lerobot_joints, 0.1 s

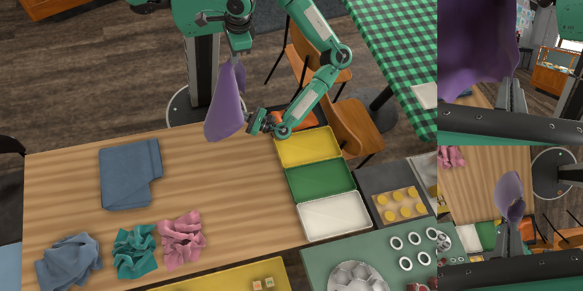R joints 150 15 -124 94 -33 81 146, 495 -35 624, 0 0 -100, -100 0 0, 2. L joints 58 33 -89 84 -17 74 -111, 455 10 243, -60 -80 7, -80 60 -1, 2. Torso joints 781. Base. Camera 1034 -239 1293, -39 13 -91, 25 97 3
{"right_j1.pos": 150.4, "right_j2.pos": 14.6, "right_j3.pos": -123.9, "right_j4.pos": 94.3, "right_j5.pos": -33.0, "right_j6.pos": 80.6, "right_j7.pos": 146.2, "right_grip.pos": 2, "left_j1.pos": 57.8, "left_j2.pos": 33.1, "left_j3.pos": -88.8, "left_j4.pos": 84.5, "left_j5.pos": -16.6, "left_j6.pos": 73.9, "left_j7.pos": -110.8, "left_grip.pos": 2, "t1.pos": 780.5, "forward.pos": 0.0, "left.pos": 0.0, "turn_left.pos": 0.0}

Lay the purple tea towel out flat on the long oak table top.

{"right_j1.pos": 150.2, "right_j2.pos": 15.9, "right_j3.pos": -124.5, "right_j4.pos": 96.3, "right_j5.pos": -33.9, "right_j6.pos": 79.5, "right_j7.pos": 145.8, "right_grip.pos": 3, "left_j1.pos": 60.0, "left_j2.pos": 39.0, "left_j3.pos": -88.6, "left_j4.pos": 91.6, "left_j5.pos": -19.5, "left_j6.pos": 66.6, "left_j7.pos": -109.0, "left_grip.pos": 3, "t1.pos": 780.6, "forward.pos": -0.1, "left.pos": 0.0, "turn_left.pos": 0.0}
